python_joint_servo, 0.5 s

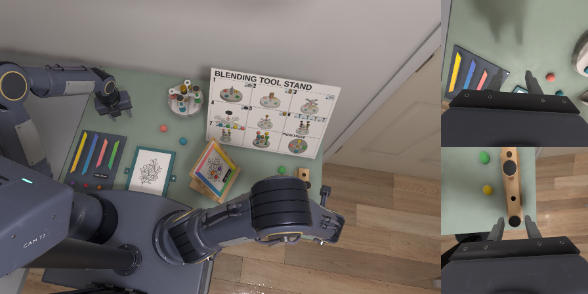R joints 48 11 -31 119 31 32 -103, 195 -524 108, 26 0 -97, 0 -100 0, 45. L joints -16 39 -13 107 -19 38 47, 445 165 94, 0 0 -100, 44 -90 0, 48. Torso joints 542. Base. Camera -9 -276 1105, 36 6 -93, 17 -99 0
right.servo_j([0.830, 0.191, -0.539, 2.075, 0.539, 0.561, -1.804])
right.gripper.move(0.045)
left.servo_j([-0.285, 0.673, -0.231, 1.872, -0.334, 0.670, 0.821])
left.gripper.move(0.048)
torso.move(0.542)
base.move(0.000, 0.000, 0.000)

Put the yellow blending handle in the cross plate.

right.servo_j([0.884, 0.250, -0.497, 2.087, 0.641, 0.513, -1.909])
